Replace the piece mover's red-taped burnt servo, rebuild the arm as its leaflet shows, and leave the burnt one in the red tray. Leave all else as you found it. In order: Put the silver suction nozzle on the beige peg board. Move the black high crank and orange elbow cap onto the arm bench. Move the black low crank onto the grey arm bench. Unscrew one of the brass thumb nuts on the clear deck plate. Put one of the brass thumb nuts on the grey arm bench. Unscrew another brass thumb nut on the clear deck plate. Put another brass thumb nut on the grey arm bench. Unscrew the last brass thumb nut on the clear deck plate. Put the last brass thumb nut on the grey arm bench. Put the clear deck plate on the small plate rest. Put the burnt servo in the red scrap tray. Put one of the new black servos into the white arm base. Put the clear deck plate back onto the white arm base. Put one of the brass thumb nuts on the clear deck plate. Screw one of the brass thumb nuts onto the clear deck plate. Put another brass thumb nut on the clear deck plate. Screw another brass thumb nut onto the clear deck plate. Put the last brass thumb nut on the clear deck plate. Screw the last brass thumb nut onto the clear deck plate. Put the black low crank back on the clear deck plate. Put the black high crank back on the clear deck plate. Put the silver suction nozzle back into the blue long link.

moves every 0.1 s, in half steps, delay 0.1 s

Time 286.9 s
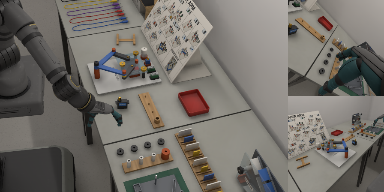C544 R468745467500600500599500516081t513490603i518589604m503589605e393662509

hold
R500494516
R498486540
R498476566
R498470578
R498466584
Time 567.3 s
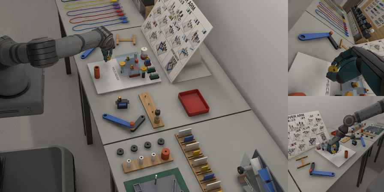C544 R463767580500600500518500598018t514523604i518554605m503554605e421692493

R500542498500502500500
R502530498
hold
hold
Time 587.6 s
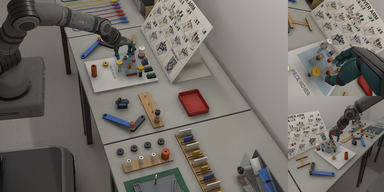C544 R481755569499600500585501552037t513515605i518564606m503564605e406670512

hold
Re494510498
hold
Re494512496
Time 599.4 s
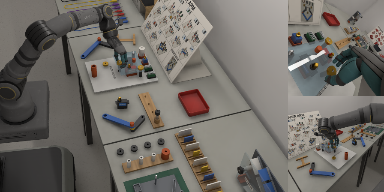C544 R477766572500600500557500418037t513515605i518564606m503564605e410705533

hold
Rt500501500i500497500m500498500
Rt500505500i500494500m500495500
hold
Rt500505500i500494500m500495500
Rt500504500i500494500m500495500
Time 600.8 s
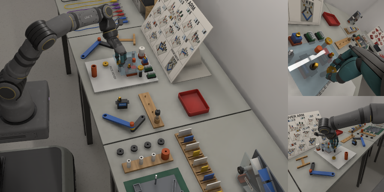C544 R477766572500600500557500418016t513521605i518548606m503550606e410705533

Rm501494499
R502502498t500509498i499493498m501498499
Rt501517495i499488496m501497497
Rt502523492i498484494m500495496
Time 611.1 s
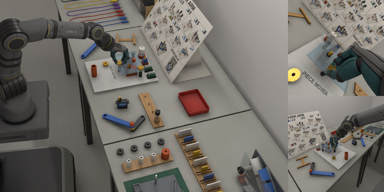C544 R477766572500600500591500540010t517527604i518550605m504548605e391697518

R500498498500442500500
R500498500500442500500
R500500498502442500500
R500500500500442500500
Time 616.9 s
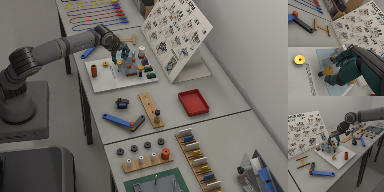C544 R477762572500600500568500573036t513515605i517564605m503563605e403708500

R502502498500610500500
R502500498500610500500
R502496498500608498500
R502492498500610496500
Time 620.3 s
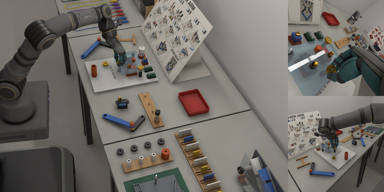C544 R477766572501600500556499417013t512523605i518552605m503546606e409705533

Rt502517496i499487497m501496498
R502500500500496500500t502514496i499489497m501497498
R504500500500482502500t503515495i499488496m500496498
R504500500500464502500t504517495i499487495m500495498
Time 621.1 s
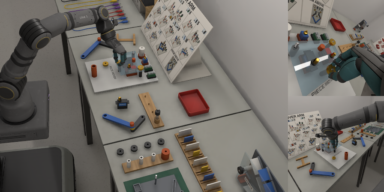C544 R477766572501600500573499432009t509526604i517550606m503545605e405702530

R504500502500428500500t505519494i500485495
R504500502500428500500
R504500502500426500500m501495498
R502500502502426500500i498485494
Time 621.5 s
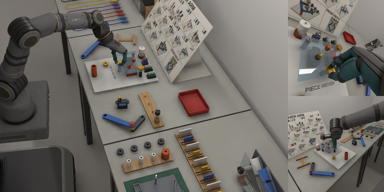C544 R477765572500600500593499463009t509526604i518549606m503545605e397698527

R502500502500426500500e460490486
R502500502500428500500
R502502502500428500500
R500502502500428500500e510508446
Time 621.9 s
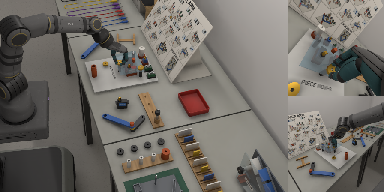C544 R477765572500600500600500506009t509526605i517550607m503545605e389696524

R500500502502428500500
R500500502502428500500
R500500504502428500500
R500500504500428500500
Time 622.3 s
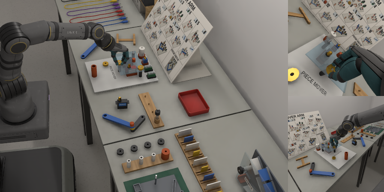C544 R477765572500600500591500542009t509526605i517550607m503545605e394699512

R500500504500428500500
R500500504500428500500
R500500502500426500500
R500500502500426502500
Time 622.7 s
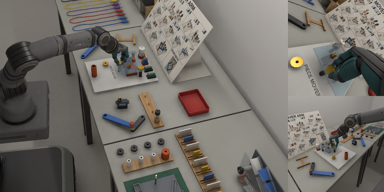C544 R477765572501600500572499569009t509526605i517550606m503544605e402706501

R500500502500426502500
R500500502500428502500
R498500502500428500500
R498500502500428500500
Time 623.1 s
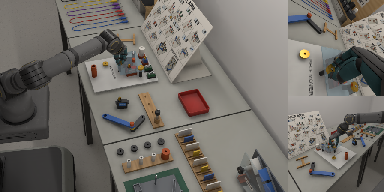C544 R477765572501600500541500591009t510526605i517550606m503544605e412718494

R498500500500426500500e560566512
R496500500498426502500
R496500500498428502500
R496500500498430502500
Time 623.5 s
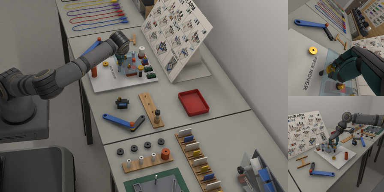C544 R477765573501600501503499600009t510526605i517550606m503544605e421728495

R496500500500434500500
R496500500500442500500
R496500500500458500500
hold
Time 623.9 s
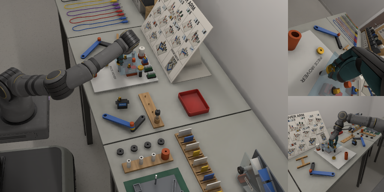C544 R477765573500600501468500595009t510526605i517550606m503544605e428734501

hold
hold
hold
hold
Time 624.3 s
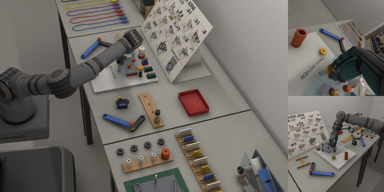C544 R477765573500600501458499591008t509526605i517550606m503544605e429735504

R500498500500500500500
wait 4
R500498500500500500500
hold
hold
hold
Rt503512497i500491497m500498499
Rt500502500i500498500m500499500
Rt500499500i500501500m500501500
Rt500499500i500502500m500502500
Rt500498500m500503500
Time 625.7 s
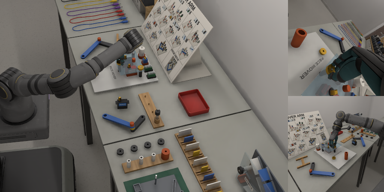C544 R477765573500600501458499591012t509524605i517551607m503545605e430735504

Ri499503500m500503500
Rt502494499i499508499m500511500
Rt503490499i500511499m500515500
R500500498i501510499m500515500
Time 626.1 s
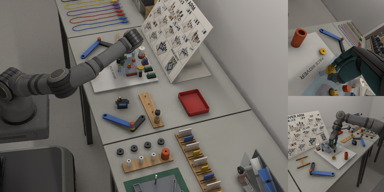C544 R477765573500600501458499591024t510519605i516558606m503554605e430735504

Rt502495500
Rt501499500
hold
R500496498
R498488496498502500500
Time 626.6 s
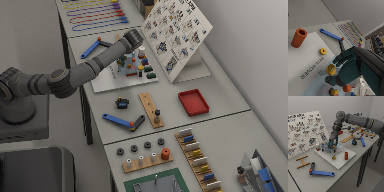C544 R477765573500600501458499591037t512514604i517564606m503563605e430735504

R498482496498508500500
R498478496498522500500
R498480498500542500500
R500486500500566500500
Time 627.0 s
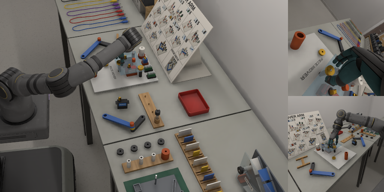C544 R477763572500600500463500593037t512514604i517564606m503563605e429734503

R500492500500584500500
R500498500502594500500e432444450
R500500498502600500500
R500500498502600500500
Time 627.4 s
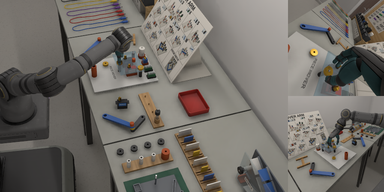C544 R477762572500600499512500599037t512514604i517564606m503563605e418724495

R500500500502600500500
R502500500502600500500
R502502500502600500500
R502502498502602500500
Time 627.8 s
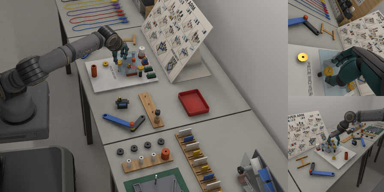C544 R477762573500600500555500584037t512514604i517564606m503563605e408714496

R502500498502602500500e408412610
R502502498500602500500
R502502500500600500500
R500500500500600500500
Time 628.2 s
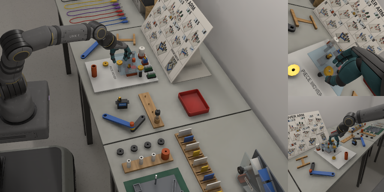C544 R477762572499600500590501544037t512514604i517564606m503563605e394700511

R500496500500602498500
R502492498500602496500
R502494498500602496500
R504496496500602498500
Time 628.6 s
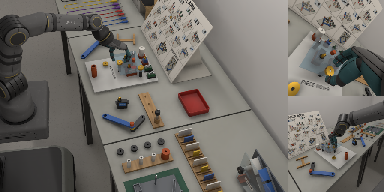C544 R477762572499600500600501492037t512514604i517564606m503563605e389696526

R504500496500602498500
R502500498500602500500e590538522
R502502498498596500500
R500502498498584500500
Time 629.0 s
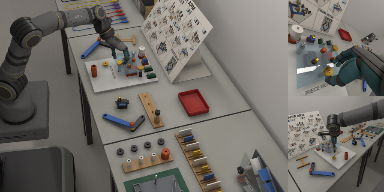C544 R477762572500600501578501437037t512514604i517564606m503563605e402701529

R500506498498566500500
R498512500
R498518500500520500500
R500520500
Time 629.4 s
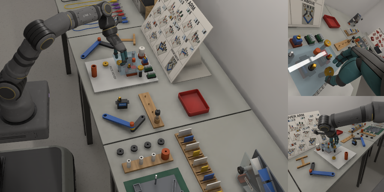C544 R477763572500600500558500418037t512514604i517564606m503563605e409704532

R500520498500502500500
hold
hold
hold
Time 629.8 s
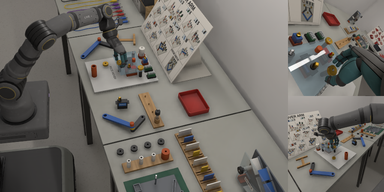C544 R477766572501600500556500417037t512514604i517564606m503563605e410705533

hold
Rt501502500i500498500m500499500
Rt501506500i500494500m500495500
hold
Ri500494500m500495500
Rt500504500i500494500m500495500
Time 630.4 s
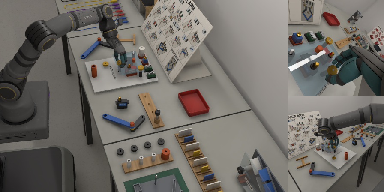C544 R477766572501600500556500417028t513519604i517559606m503559605e410705533

Rt500501500i500494500m500496500
Rt500498500i500494500m500495500
Ri500499500m500495500
Rm500495500
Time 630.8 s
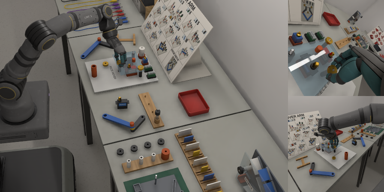C544 R477766572501600500556500417022t513520604i517553606m503554605e410705533

Rm500498500
Rt500506499i500495498m500499499
Rt501512498i500490498m500498499
Rt501515497i500488497m500496498
Rt501511498i500491498m500497499
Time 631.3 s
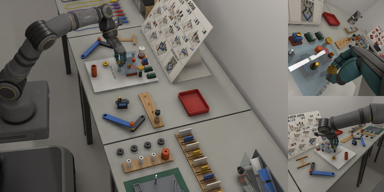C544 R477766572501600500556500417020t513520604i517552605m503553605e410705533

Rt501510498i499491497m500496499
Rt501510498i499491497
R500500500500488500500
R500500500500470500500
R500498500500452500500
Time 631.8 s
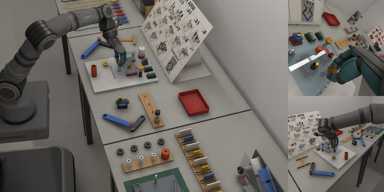C544 R477766572501600500558500419016t513523604i518550605m503551605e409705532

R500498500500440500500e458474472
R500498502500432500500
R500500502500430500500
R498500502500428500500
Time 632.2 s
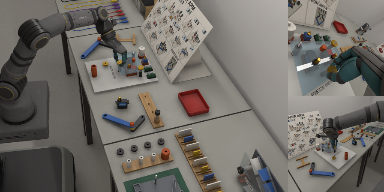C544 R477766572500600500577500437016t513523604i518550605m503551605e404702529

R498498502500428500500
R498498500500428500500t501510497
R498498500500428500500t501512497i499489496m501495498
R498500500500428500500t501513496i499488496e458488486
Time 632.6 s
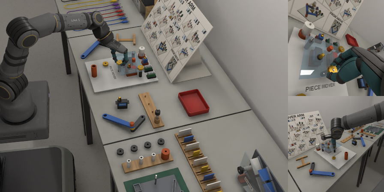C544 R477766573500600500595500470015t513523604i518550606m503552605e395698526

R500500500500428500500t500514496i499487495
R498500500500428500500
R498500500500428500500t500513496i499486495m500493497
R498498498500428500500t501513496i500488496m500495498e520514430
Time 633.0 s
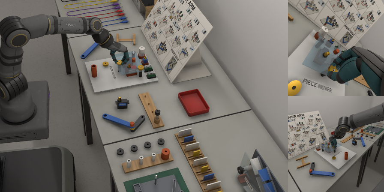C544 R477766573500600500600500508011t513526604i517549605m503550605e390696524

R498498498502428500500
R498498498502428500500m501494498
R500498496502428500500
R500498496500428500500
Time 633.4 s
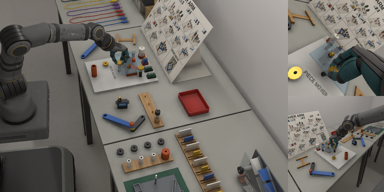C544 R476766573500600500590500544010t513526604i519548605m503550605e394699513

R500498496500428500500
R498498498500428500500t501512496i498490496m501495498
R500498498500428500500t501513496i498489496
R500498498500428502500m501494498
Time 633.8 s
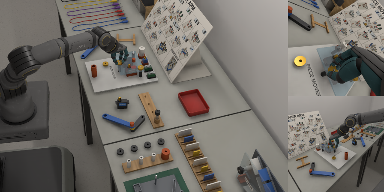C544 R476766573501600500563500578010t513526604i519548605m503550605e406712496

R500498498500428502500t501512497i499490496m500495498
R500498498500428502500t500508498i499492497m500496498
R498498498500428500500t500509497
R498500498500428500500t500510497e560566506
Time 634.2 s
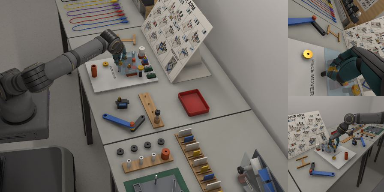C544 R476765573500600500534500594011t514526604i519548606m503550605e413720493

R498500498500428500500t500509497
R498500498500428500500
R498500498500428500500
R498500498500432500500
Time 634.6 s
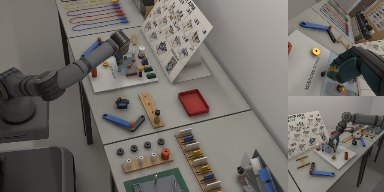C544 R476765572500600500497500600011t514526604i518548606m503550605e422730494

R500500498500438500500
R500498498500454500500
hold
hold
